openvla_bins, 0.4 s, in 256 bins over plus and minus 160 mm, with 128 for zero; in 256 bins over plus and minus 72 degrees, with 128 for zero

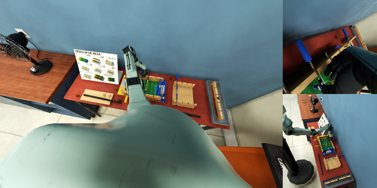R -9 -185 935, -10 72 68, 99 0 15, 23, tips 19 35 149, 31 77 150, 8 77 150, -13 48 79. Base. Head 20 62. Camera 845, 0 -47 -88

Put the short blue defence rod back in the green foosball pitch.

133 122 124 132 110 105 51 128 128 128 128 128 128 128 128 128 128 128 128 128 128 128 128 128
